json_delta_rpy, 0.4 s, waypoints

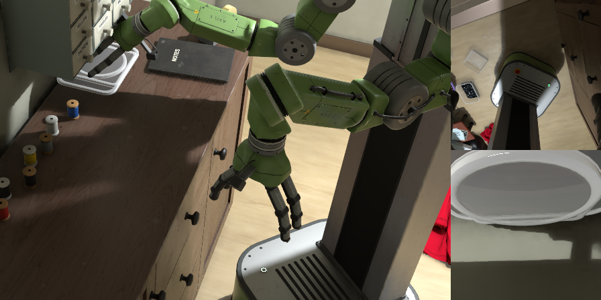R 473 -536 53, 49 -53 -69, 74 67 0, 126, tips 18 -91 135, 18 91 135, -18 91 135, -18 -91 136. L 499 238 232, 0 0 -100, 43 -91 0, 126, tips 18 74 147, 18 -74 147, -18 -74 147, -18 74 147. Camera 1052 946 1170, -41 -62 -67, -87 49 9

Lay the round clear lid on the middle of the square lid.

{"right": {"position": {"x": -61.4, "y": 110.3, "z": 41.6}, "rotation": {"roll": 3.7, "pitch": 3.8, "yaw": -6.6}, "thumb": {"thumb_x": -0.1, "thumb_y": 0.1, "thumb_z": 0.0}, "index": {"index_x": 0.0, "index_y": 0.6, "index_z": -0.3}, "middle": {"middle_x": 0.0, "middle_y": -0.5, "middle_z": 0.2}, "ring": {"ring_x": 0.0, "ring_y": 0.0, "ring_z": -0.6}}, "left": {"position": {"x": -0.5, "y": 0.7, "z": 0.1}, "rotation": {"roll": -0.1, "pitch": 0.0, "yaw": 0.0}, "index": {"index_x": 0.0, "index_y": -0.1, "index_z": 0.0}, "middle": {"middle_x": 0.0, "middle_y": -0.1, "middle_z": 0.0}}}
